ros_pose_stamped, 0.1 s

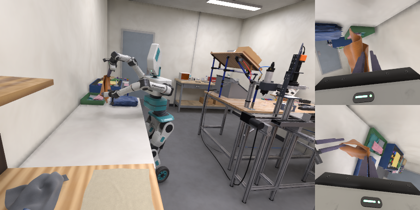R 511 -190 1233, 6 -64 -77, -10 -77 63, 4. L 566 -157 1045, 19 -96 -21, 98 19 0, 20. Base. Camera 953 1465 1455, -52 -80 -29, -85 52 9
right_pose: {position: {x: 0.5109, y: -0.1902, z: 1.2331}, orientation: {x: 0.939, y: -0.036, z: 0.046, w: 0.339}}
right_gripper: {position: 0.0039}
left_pose: {position: {x: 0.5657, y: -0.1567, z: 1.0448}, orientation: {x: 0.495, y: 0.599, z: -0.400, w: 0.486}}
left_gripper: {position: 0.0204}
base: {forward: 0.0000, left: 0.0000, turn_left: 0.000}

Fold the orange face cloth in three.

right_pose: {position: {x: 0.5108, y: -0.1902, z: 1.2334}, orientation: {x: 0.939, y: -0.037, z: 0.046, w: 0.339}}
right_gripper: {position: 0.0000}
left_pose: {position: {x: 0.5656, y: -0.1567, z: 1.0447}, orientation: {x: 0.495, y: 0.599, z: -0.400, w: 0.486}}
base: {forward: -0.0002, left: 0.0000, turn_left: 0.000}
